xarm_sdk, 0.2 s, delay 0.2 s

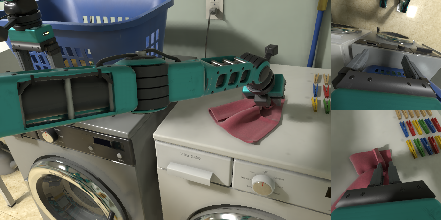R 696 -557 881, 66 -22 -72, -10 -97 20, 19. L 409 -33 1024, 0 0 -100, 0 100 0, 94. Camera -37 -595 1296, 75 39 -53, 42 -91 -8
right.set_servo_cartesian([696.4, -557.0, 880.9, 164.2, -41.7, 4.6])
right.set_gripper_position(167)
left.set_servo_cartesian([408.6, -33.1, 1024.5, 180.0, 0.0, -180.0])
left.set_gripper_position(850)

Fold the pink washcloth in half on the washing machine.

right.set_servo_cartesian([696.4, -559.4, 882.6, 163.5, -42.1, 5.0])
right.set_gripper_position(217)
left.set_servo_cartesian([408.5, -33.0, 1024.5, 180.0, 0.0, -180.0])
